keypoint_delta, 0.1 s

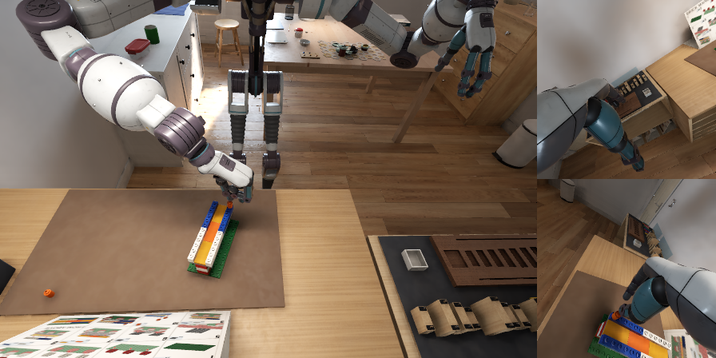R -57 596 459, 0 100 0, 98 0 -21, 2, tips 22 42 153, 24 75 155, 9 54 93. L 552 335 721, 0 100 0, -6 0 100, 119, tips 21 13 152, 30 -130 154, 6 -130 154. Base. Camera 748, 4 74 67, 100 -6 0

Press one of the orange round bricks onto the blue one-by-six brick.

R500503499500500502500500503t500499500i500500500m500500500 B500500500
